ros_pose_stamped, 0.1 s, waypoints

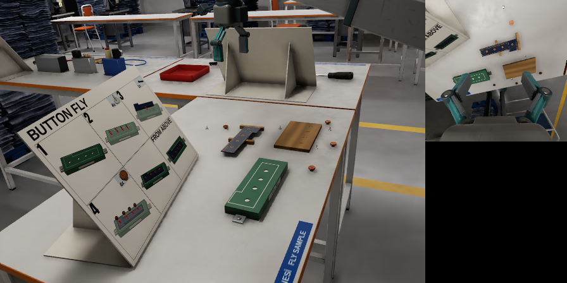R 912 -51 258, 0 0 -100, 0 -100 0, 96. Base. Camera 333 681 468, 61 -66 -44, -76 -65 -8
pose: {position: {x: 0.9123, y: -0.0508, z: 0.2581}, orientation: {x: -1.000, y: 0.000, z: 0.000, w: 0.001}}
gripper: {position: 0.0960}
base: {forward: 0.0000, left: 0.0000, turn_left: 0.000}

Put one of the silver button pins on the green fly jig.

pose: {position: {x: 0.9119, y: -0.0499, z: 0.2584}, orientation: {x: -1.000, y: 0.000, z: 0.000, w: 0.000}}
base: {forward: 0.0133, left: -0.0570, turn_left: -0.049}
